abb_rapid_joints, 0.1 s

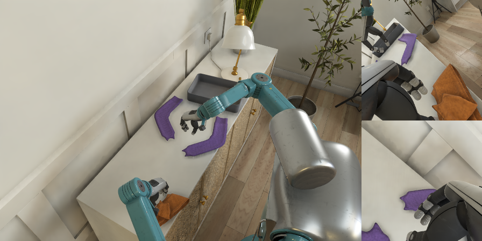R joints 103 56 -82 120 -123 89 -101, 546 -256 108, 0 0 -100, 96 -29 0, 23, tips 15 28 125, 21 66 125, 4 66 125. L joints 88 28 -61 78 103 -86 -55, 553 99 89, 0 0 -100, 21 98 0, 42, tips 15 -18 125, 21 -75 126, 4 -76 126. Torso joints 194. Base. Camera 296 571 1063, 23 -66 -72, -94 -33 0
T_ROB_R: MoveAbsJ [103.1,56.4,-82.5,120.0,-122.9,89.4,-100.9], vmax, fine, tool0;
T_ROB_R: g_MoveTo 23.0;
T_ROB_R: Set_thumb [15.2,27.9,124.6];
T_ROB_R: Set_index [21.3,66.1,125.2];
T_ROB_R: Set_middle [4.5,65.6,125.4];
T_ROB_L: MoveAbsJ [88.5,28.4,-61.4,77.9,102.7,-86.5,-54.7], vmax, fine, tool0;
T_ROB_L: g_MoveTo 42.2;
T_ROB_L: Set_thumb [15.0,-18.4,124.6];
T_ROB_L: Set_index [20.9,-75.4,125.6];
T_ROB_L: Set_middle [4.2,-75.8,125.5];
Set_torso [193.9];
Set_base [0.0,0.0,0.0];

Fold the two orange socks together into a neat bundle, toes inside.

T_ROB_R: MoveAbsJ [103.0,56.4,-82.6,119.9,-123.0,89.3,-100.9], vmax, fine, tool0;
T_ROB_R: g_MoveTo 23.6;
T_ROB_R: Set_thumb [15.3,27.3,124.9];
T_ROB_R: Set_index [21.5,65.6,125.8];
T_ROB_R: Set_middle [4.5,65.8,125.5];
T_ROB_L: MoveAbsJ [86.5,31.4,-62.5,85.2,99.4,-80.0,-44.3], vmax, fine, tool0;
T_ROB_L: g_MoveTo 46.6;
T_ROB_L: Set_thumb [15.0,-16.4,124.6];
T_ROB_L: Set_index [20.9,-76.4,125.6];
T_ROB_L: Set_middle [4.2,-76.8,125.5];
